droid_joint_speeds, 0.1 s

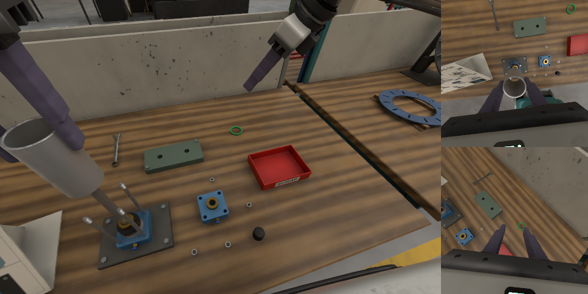R joints 114 51 -99 93 -73 69 -3, 566 -194 261, 35 35 -87, 71 -71 0, 50. L joints 126 42 -86 110 126 -106 79, 340 164 334, 0 0 -100, 9 -100 0, 56. Torso joints 367. Base. Camera 147 -16 495, 66 -14 -74, -20 -98 0

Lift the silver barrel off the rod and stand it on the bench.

[0.01, 0.02, 0.01, 0.01, 0.00, 0.01, 0.00, 0.61, 0.15, -0.01, -0.38, -0.44, -0.13, -0.01, -0.56, 0.69, -0.004, 0.000, 0.000, 0.00]
